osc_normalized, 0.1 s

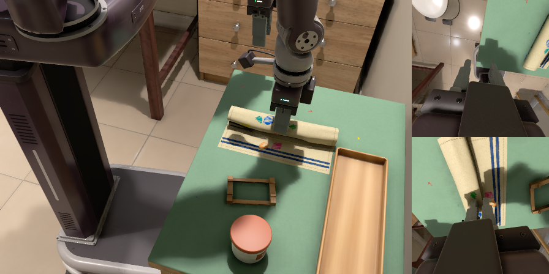R 407 -73 46, 0 0 -100, -14 -99 0, 12. L 346 133 116, 5 -1 -100, -17 -99 0, 40. Base. Camera 348 -676 651, -11 66 -74, 99 16 0

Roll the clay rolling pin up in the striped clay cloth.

[0.000, 0.000, 0.000, 0.000, 0.000, 0.000, 0.74, 0.000, 0.000, 0.000, 0.000, 0.000, 0.000, 0.16, 0.000, 0.000, 0.000]
